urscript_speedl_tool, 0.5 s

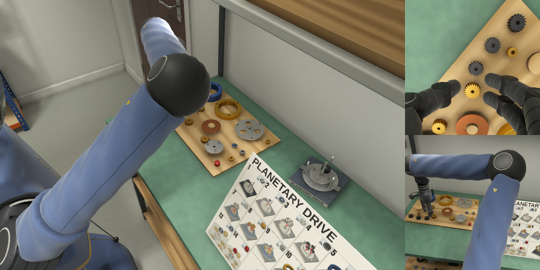R -101 767 908, 1 100 0, 35 0 94, 34, tips 0 -29 177, 15 27 178, -15 27 178. Base. Camera 844, -1 71 71, 100 2 0

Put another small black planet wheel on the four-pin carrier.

speedl(in_tool([0.031, 0.004, 0.003, 0.00, 0.01, 0.06]), a=5)
rq_move(198)
set_thumb([0.000, 0.000, 0.000])
set_index([0.000, 0.000, 0.000])
set_middle([0.000, 0.000, 0.000])
set_base([0.000, 0.000, 0.000])
